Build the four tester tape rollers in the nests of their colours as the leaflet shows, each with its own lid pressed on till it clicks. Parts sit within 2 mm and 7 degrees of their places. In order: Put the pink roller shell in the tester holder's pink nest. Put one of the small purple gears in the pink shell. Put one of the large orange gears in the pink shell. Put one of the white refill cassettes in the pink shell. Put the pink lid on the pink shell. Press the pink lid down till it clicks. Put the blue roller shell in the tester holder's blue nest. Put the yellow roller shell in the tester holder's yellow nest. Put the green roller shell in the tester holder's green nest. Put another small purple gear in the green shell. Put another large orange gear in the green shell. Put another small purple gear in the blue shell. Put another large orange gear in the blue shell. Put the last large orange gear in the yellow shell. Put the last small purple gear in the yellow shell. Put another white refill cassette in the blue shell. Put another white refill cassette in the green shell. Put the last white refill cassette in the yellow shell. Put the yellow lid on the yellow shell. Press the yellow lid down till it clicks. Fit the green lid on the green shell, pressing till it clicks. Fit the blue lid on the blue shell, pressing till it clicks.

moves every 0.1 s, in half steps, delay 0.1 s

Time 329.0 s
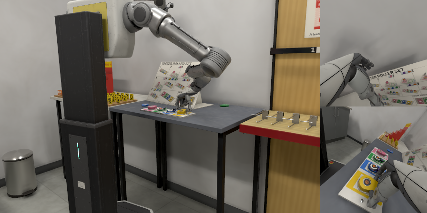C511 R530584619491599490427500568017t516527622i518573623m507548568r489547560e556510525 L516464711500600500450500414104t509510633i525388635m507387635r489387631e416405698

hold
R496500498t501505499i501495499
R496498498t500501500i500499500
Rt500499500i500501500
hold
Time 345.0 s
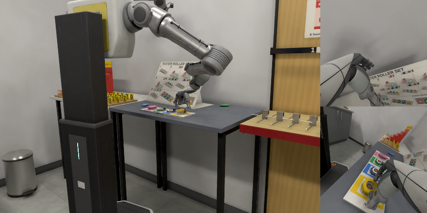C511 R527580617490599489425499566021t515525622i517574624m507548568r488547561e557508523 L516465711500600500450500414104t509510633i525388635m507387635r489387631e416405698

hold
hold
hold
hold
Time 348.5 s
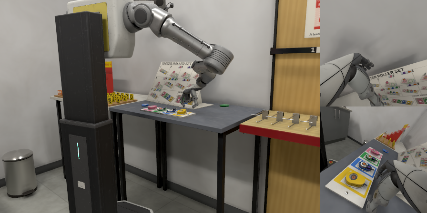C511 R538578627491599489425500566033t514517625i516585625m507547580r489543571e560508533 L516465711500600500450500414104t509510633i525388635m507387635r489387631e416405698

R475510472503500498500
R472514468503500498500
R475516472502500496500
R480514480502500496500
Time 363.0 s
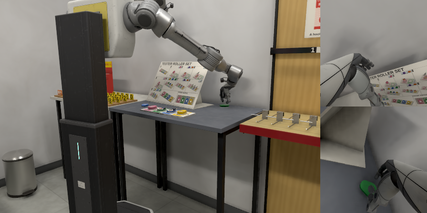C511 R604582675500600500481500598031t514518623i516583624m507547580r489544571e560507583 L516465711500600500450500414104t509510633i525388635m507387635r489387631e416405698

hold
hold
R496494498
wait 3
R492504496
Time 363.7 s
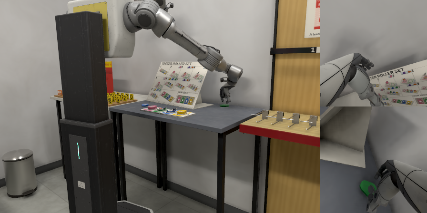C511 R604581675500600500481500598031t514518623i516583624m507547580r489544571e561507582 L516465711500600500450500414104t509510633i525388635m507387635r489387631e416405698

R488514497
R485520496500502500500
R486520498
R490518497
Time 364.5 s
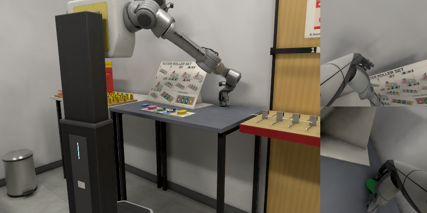C511 R601588674500600500482500598031t514518623i516583624m507547580r489544571e558510583 L516464711500600500450500414104t509510633i525388635m507387635r489387631e416405698

hold
Rt500499501i500500501
hold
Rt500501500i500498500
Rt501505499i501495499
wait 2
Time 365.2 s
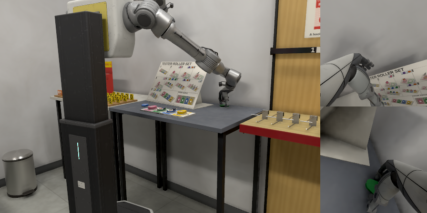C511 R601588674500600500482500598029t514519623i517582624m507547580r489544571e558510583 L516464711500600500450500414104t509510633i525388635m507387635r489387631e416405698

R496500498i500496500
Ri500496501
Rt500501500i500496501
Rt501504500i501496500
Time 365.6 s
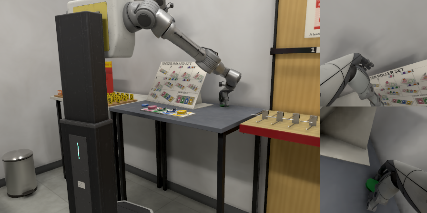C511 R602588674500600500482500598023t515522622i517577623m507547580r489544571e558510584 L516465711500600500450500414104t509510633i525388635m507387635r489387631e416405698

R496496498t500501500i500499500
R496492498t500503500i500496499m500500499r500500499
R496482498t500506499i501493498m500500497r500500497
R496474498t500506499i501494498m500500496
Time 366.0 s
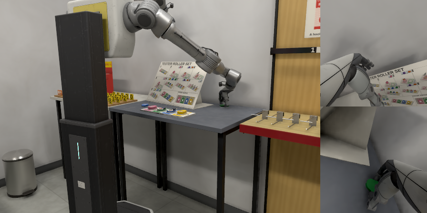C511 R601588674500600500482500598022t515523622i517576623m507547580r489544571e558510583 L516465711500600500450500414104t509510633i525388635m507387635r489387631e416405698

R496468498t500504499i500496499r500500497
R495468496t500504499m500500497r500500497
R496474498t500504499m500500497r500500497
R497484500m500500497r500500497
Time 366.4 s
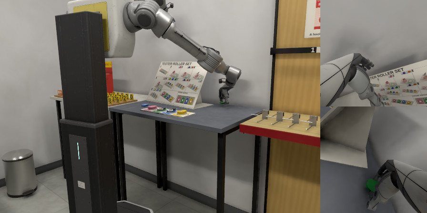C511 R601582674500600500482500598021t515524622i517575623m507547575r489544567e560509580 L516464711500600500449500414104t509510633i525388635m507387635r489387631e416405698

hold
R497494500t500504500m500501498r500501498
hold
hold
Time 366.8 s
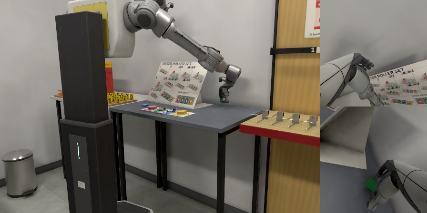C511 R601581674500600500482500598021t515524622i517575623m507547572r489544564e561508580 L516465711500600500450500414104t509510633i525388635m507387635r489387631e416405698

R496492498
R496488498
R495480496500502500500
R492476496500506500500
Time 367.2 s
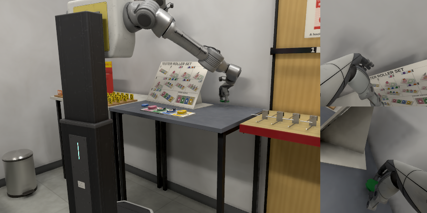C511 R601580674500600500482500598021t515524622i517575623m507548571r489545563e561508579 L516464711500600500450500414104t509510633i525388635m507387635r489387631e416405698

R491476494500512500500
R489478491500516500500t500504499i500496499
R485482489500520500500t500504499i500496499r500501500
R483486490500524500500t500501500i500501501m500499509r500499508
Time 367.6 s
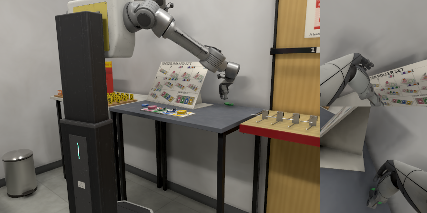C511 R600576673500600500489500599016t516527622i518571622m507548571r489545563e562509574 L516465711500600500450500414104t509510633i525388635m507387635r489387631e416405698

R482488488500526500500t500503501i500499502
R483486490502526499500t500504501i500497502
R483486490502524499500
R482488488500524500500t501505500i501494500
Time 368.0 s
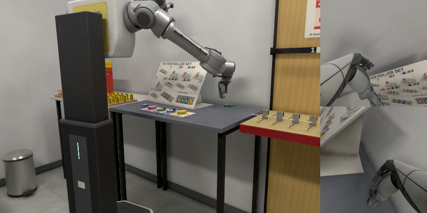C511 R598573671500600500507500600011t516531622i518569624m507547580r489544571e561512566 L516464711500600500450500414104t509510633i525388635m507387635r489387631e416405698

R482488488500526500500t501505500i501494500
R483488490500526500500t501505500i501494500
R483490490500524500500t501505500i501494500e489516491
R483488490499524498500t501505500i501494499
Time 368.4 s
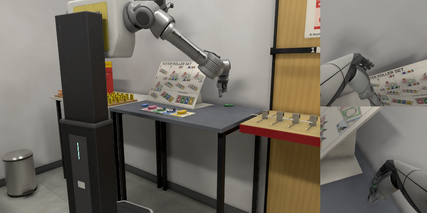C511 R595571669500600500525500597001t517537622i519562624m507547580r489544571e558516562 L516464711500600500450500414104t509510633i525388635m507387635r489387631e416405698

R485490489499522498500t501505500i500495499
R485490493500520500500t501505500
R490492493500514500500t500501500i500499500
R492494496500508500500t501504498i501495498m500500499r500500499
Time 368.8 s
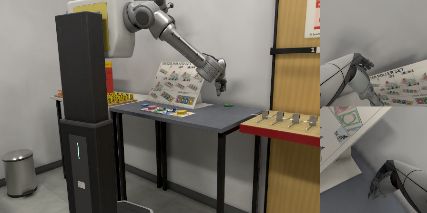C511 R592569667500600500541500591000t518542623i519556624m507547580r489544571e555520559 L516464711500600500450500414104t509510633i525388635m507387635r489387631e416405698

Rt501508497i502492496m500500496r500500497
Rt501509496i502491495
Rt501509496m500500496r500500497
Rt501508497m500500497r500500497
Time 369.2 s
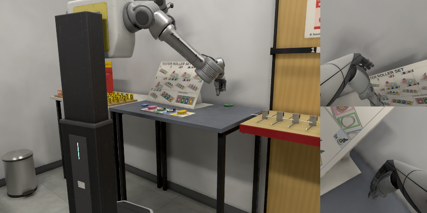C511 R591569667500600500544500590000t519544622i521555624m507547577r489544569e554520559 L516465711500600500450500414104t509510633i525388635m507387635r489387631e416405698

R499498498t500508497m500500497
R506498495500498500500t499500499i499499498m499500500r500500499
R520498490500492500500t497485501i497515501m500500504r500500503
R538498485500486500500t496475501i497526501m500500506r500500505
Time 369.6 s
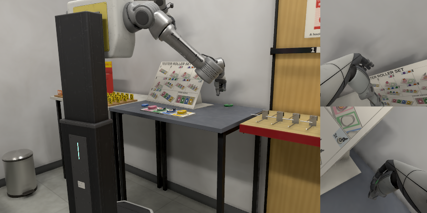C511 R592569666500600500543500590000t519544622i521555623m507547574r489544566e555520559 L516465711500600500450500414104t509510633i525388635m507387635r489387631e416405698

R555498480500480500500t496477502i496526502m500500505r500500505
R564498476500476500500t498487500
R566498475500476500500t499495500
R558498478502480499500
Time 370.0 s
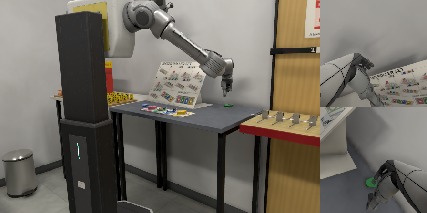C511 R603569663500600500531500595029t514519623i516583625m507547580r489544571e560513558 L516465711500600500450500414104t509510633i525388635m507387635r489387631e416405698

R544498483502484499500
R526496488500490500500
R514496492500494500500
hold
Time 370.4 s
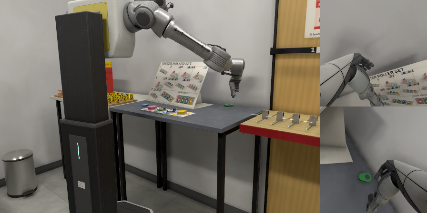C511 R612570660500600500520500598031t514518623i516584625m507547580r489544572e564507560 L516465711500600500450500414104t509510633i525388635m507387635r489387631e416405698

hold
hold
R496502505499494498500
R493506515499486496500
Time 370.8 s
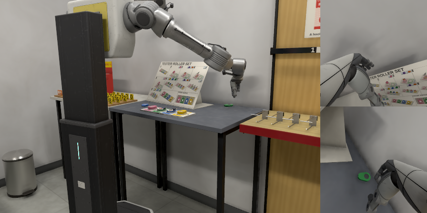C511 R614570659500600500518500598032t514518623i516584625m507547580r489544572e565507560 L516464711500600500450500414104t509510633i525388635m507387635r489387631e416405698

R491508529500472493500
R488512538499462491500
R487516547499452488500
R486518549501448487500
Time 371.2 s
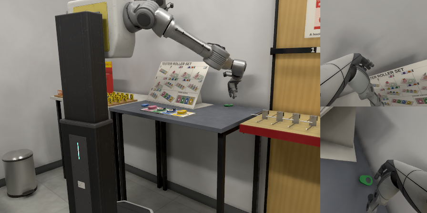C511 R613573666505600500496500600032t514518623i516584625m507547580r489544572e565505567 L516465711500600500450500414104t509510633i525388635m507387635r489387631e416405698

R487520544503452488500
R489522533503462490500
R491524519501476492500
R493522510501486494500
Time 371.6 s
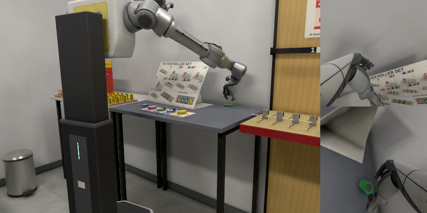C511 R611578674512599505466500594032t514518623i516584625m507547580r489544572e563503583 L516465711500600500450500414104t509510633i525388635m507387635r489387631e416405698

R494518505
R496510501500498500500
hold
hold
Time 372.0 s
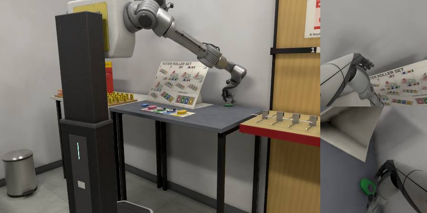C511 R611582676513599505461500592032t514518623i516584625m507547580r489544572e561503589 L516464711500600500450500414104t509510633i525388635m507387635r489387631e416405698

hold
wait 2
R490502497
R485508496
R483514497
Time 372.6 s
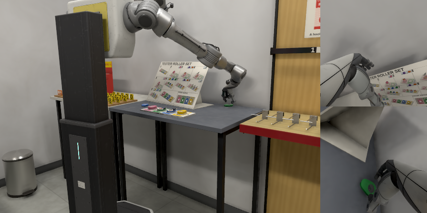C511 R610583676513599505462500592032t514518623i516584625m507547580r489544572e561504590 L516465711500600500450500414104t509510633i525388635m507387635r489387631e416405698

R486514495
R489512495
R492510496
hold
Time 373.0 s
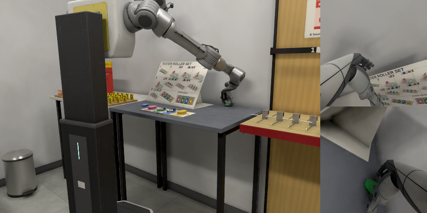C511 R609586675513599505462500592032t514518623i516584625m507547580r489544572e560505589 L516465711500600500450500414104t509510633i525388635m507387635r489387631e416405698

hold
hold
R496496498
hold
hold
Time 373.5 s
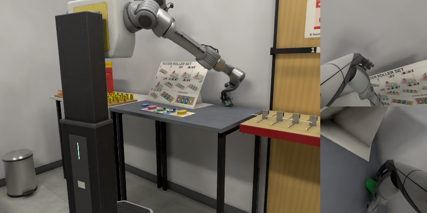C511 R609587675513599505462500592032t514518623i516584625m507547580r489544572e559506590 L516465711500600500450500414104t509510633i525388635m507387635r489387631e416405698

Rt500502499i500498499
Rt501506499i501495499
Rt501505499
hold
Ri500495500
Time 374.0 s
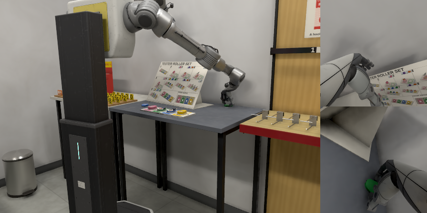C511 R609587675513599505462500592025t515522622i517580624m507547580r489544572e559506590 L516465711500600500450500414104t509510633i525388635m507387635r489387631e416405698

Ri500495500
Rt499496501i500495500
Ri501494500
Ri501494500
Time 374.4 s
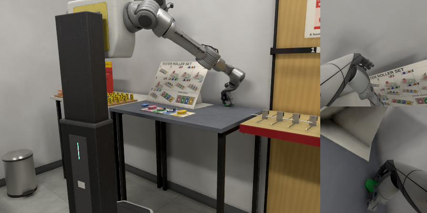C511 R609587675513599505462500592023t515522622i517575624m507547580r489544572e559506590 L516465711500600500450500414104t509510633i525388635m507387635r489387631e416405698

Rt500499500i501494500
Rt500504499i500498499
Rt501508499i501496498m500500498r500500498
Rt501508499m500500497r500500497
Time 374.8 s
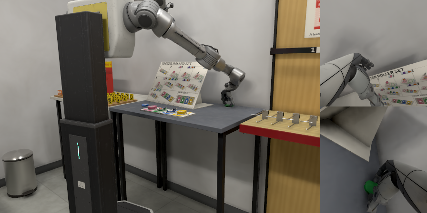C511 R609587675513599505462500592023t515519623i518570624m507547580r489544572e559506590 L516464711500600500450500414104t509510633i525388635m507387635r489387631e416405698

Rt501507499i501495498m500500496r500500497
Rt501508499i501494498m500500497r500500497
Rt501508498i501493497m500500497r500500497
R496494498t501509498i501492497m500500497r500500497
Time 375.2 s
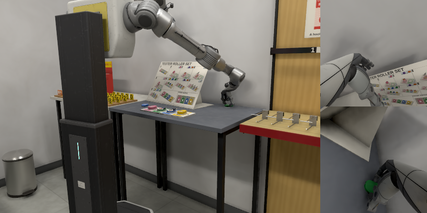C511 R609587675513599505462500592022t515521623i518571624m507547576r489544568e559506590 L516464711500600500450500414104t509510633i525388635m507387635r489387631e416405698

R496492498t501510498i501491497m500500497r500500497
R496490498t501511498i501490496m500500497r500501497
R493490497t501512498m500500497
R493484497t501512497i501489495m500501497r500501498
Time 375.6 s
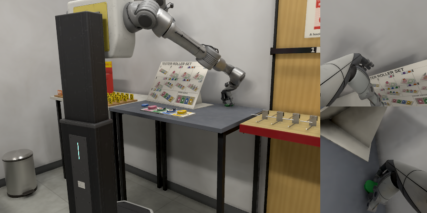C511 R609586675513599505462500592022t515521622i518571624m507547572r489544564e559505590 L516465711500600500450500414104t509510633i525388635m507387635r489387631e416405698

R495478496t501513497i502488495r500501498
R496472498t501514497i502487495m500501498
R496472498t501514497r499501498
R496478498t501514497
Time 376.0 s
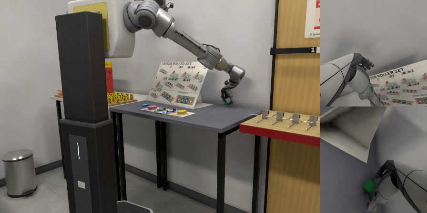C511 R609582675513599505462500592022t515521623i518571624m507548569r489546561e561505587 L516464711500600500450500414104t509510633i525388635m507387635r489387631e416405698

R496484498t501514497
Rt501514497
Rt501514497
Rt501514497
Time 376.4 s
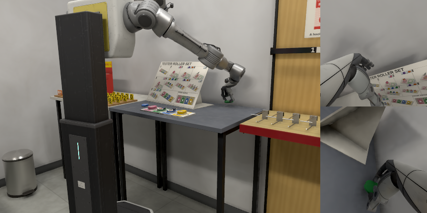C511 R609580675513599505462500592022t515521623i518571624m507548568r488546560e562505585 L516465711500600500450500414104t509510633i525388635m507387635r489387631e416405698

Rt501514497
Rt501514497
R494492499t501514497
R494486499500502500500t501514497
R496482498500504500500t501514497
R496480495499506498500t501514497
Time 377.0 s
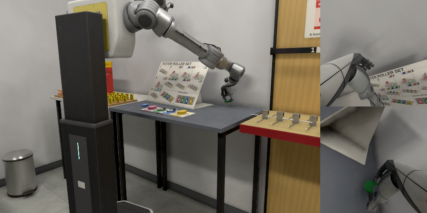C511 R609579675513599505462500593022t515521623i518571624m507548568r488546560e562505584 L516465711500600500450500414104t509510633i525388635m507387635r489387631e416405698

R495480496500510500500t501514497
R492482496500514500500t501514497
R492486496500516500500t501514497
R492492496502518499500t501514497e503502483
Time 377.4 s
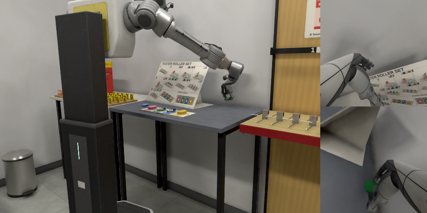C511 R608575674513599504470501595022t515521623i518571624m507548568r488546560e563505580 L516464711500600500450500414104t509510633i525388635m507387635r489387631e416405698

R492492496502518499500t501514497
R494492495500518500500t501514497
R494492495500518500500t501514497
R492492496502518499500t501514497
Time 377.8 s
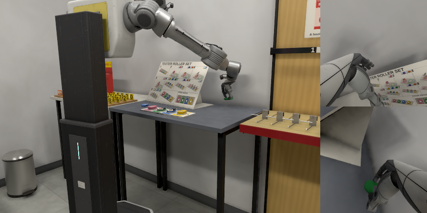C511 R608574674513599502483500598022t515521623i518571624m507548568r488546560e564506575 L516464711500600500450500414104t509510633i525388635m507387635r489387631e416405698

R492492496500518500500t501514497
R492492496500518500500t501514497
R492492496500518500500t501514497i503486494
R492494496502518499500t501514497
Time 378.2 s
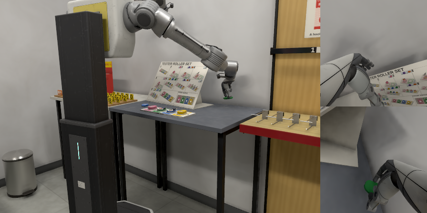C511 R607573673514599500496500600022t515521623i518571624m507548568r488546560e563508571 L516465711500600500450500414104t509510633i525388635m507387635r489387631e416405698

R492492496500518497500t501514497
R492490496499518498500t501514497
R494492495500518500500t501514497
R495492496500518500500t501514497
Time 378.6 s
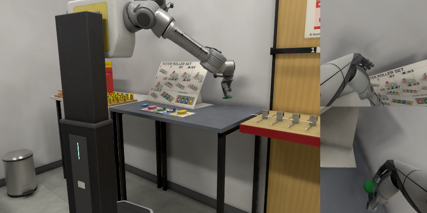C511 R606572672514599498509500600022t515521623i519570624m507548568r488546560e561510569 L516464711500600500450500414104t509510633i525388635m507387635r489387631e416405698

R492492496500518500500t501514497
R492492496500518500500t501514497
R494492495500520500500t501514497
R493492497500518497500t501514497
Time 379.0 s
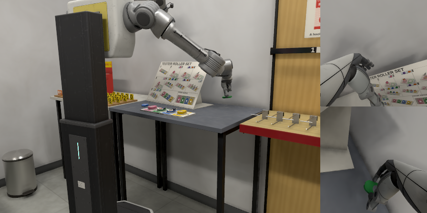C511 R605571671513599497522500598022t515521623i519570624m507548568r488546560e560513567 L516465711500600500450500414104t509510633i525388635m507387635r489387631e416405698

R493492497500516497500t501514497
R495494496499514498500t501515497
R495494496500510500500t501515497
R496496498500506500500t501514497
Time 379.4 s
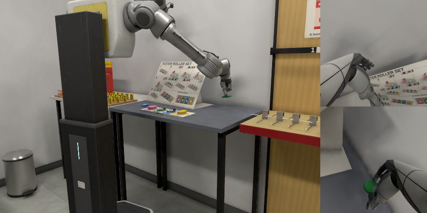C511 R605570671513599495533500594022t515521623i519570624m507548568r488546560e558516567 L516464711500600500450500414104t509510633i525388635m507387635r489387631e416405698

Rt501514497
R497496500
hold
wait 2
B497504496
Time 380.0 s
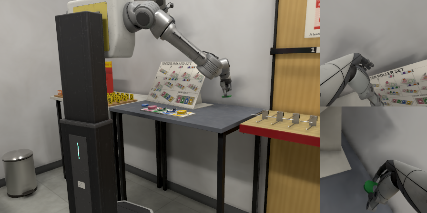C511 R604570671513599495534500594022t515521623i519570624m507548568r488546560e557516567 L516465711500600500450500414104t509510633i525388635m507387635r489387631e416405698

B493513490
B488523483
B484532477
B479540471
